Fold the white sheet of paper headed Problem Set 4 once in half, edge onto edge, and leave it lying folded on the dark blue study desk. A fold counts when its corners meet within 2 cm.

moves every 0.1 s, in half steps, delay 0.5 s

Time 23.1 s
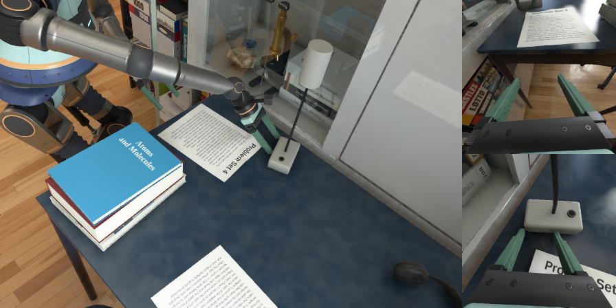C549 R555727453564573476460506409060e452655453 L466734503570552450442500418080e392706597

R447494476496466516500
R448494468496466514500e468486425
R451496461498466514500e464490428
R452498457498466516500
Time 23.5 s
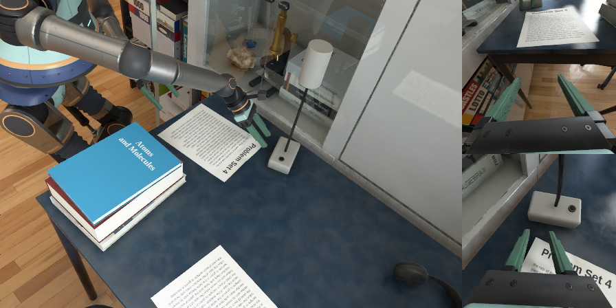C549 R545724455562577485476501403031e451644437 L466734503570552450442500418080e392706597

R452498457496466516500
R451498461496466514500
R447500460496466514500
R443502462496466514500
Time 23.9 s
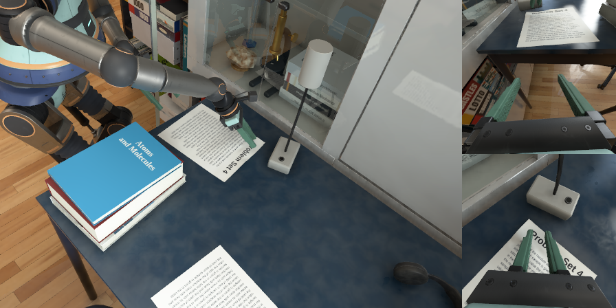C549 R534723449556583498501497400025e445640422 L466734503570552450442500418080e392706597

R439504463494466515500
R439506463494466515500
R442506466496466514500
R446512466496466516500
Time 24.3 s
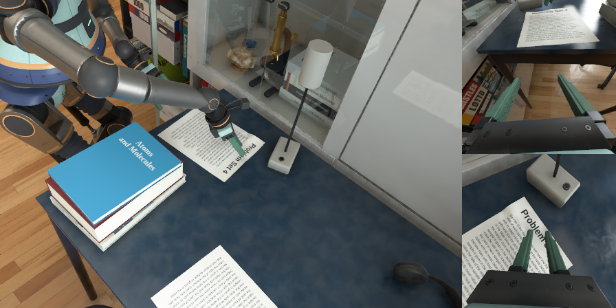C549 R523723440546588509526496404025e437638411 L466734503570552450442500418080e392706597

R456522469496466516500
R471524476496472512500
R484516488499484506500
R496502497500494502500
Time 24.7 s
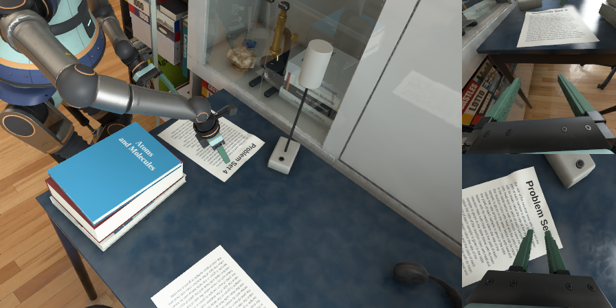C549 R510724432534593516550496413025e429638403 L466734503570552450442500418080e392706597

hold
hold
hold
R500502500
